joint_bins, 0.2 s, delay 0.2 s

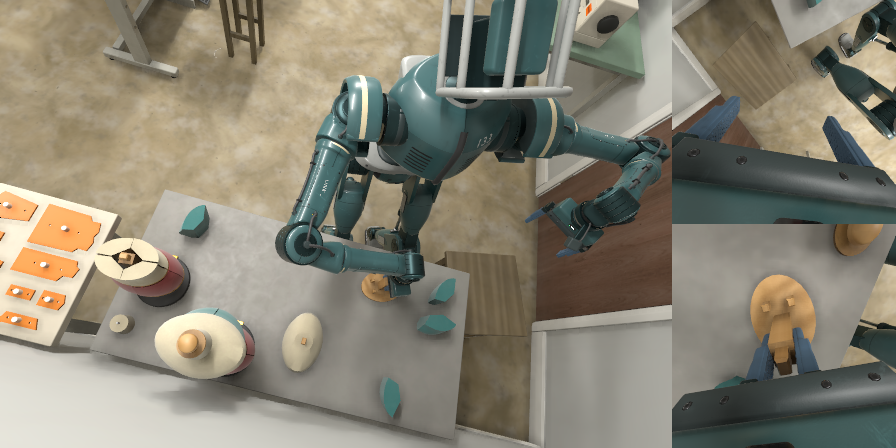R joints 79 24 -108 109 -108 72 -5, 359 -57 804, 0 0 -100, -100 -7 0, 24. L joints 67 84 -46 138 104 -106 2, 280 310 1043, 0 0 -100, -80 -59 0, 106. Torso joints 397. Base. Camera 552 -374 1835, -34 15 -93, 3 99 15

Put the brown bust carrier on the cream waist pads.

137 138 133 140 136 134 128 25 128 128 128 128 128 128 128 246 128 128 128 128
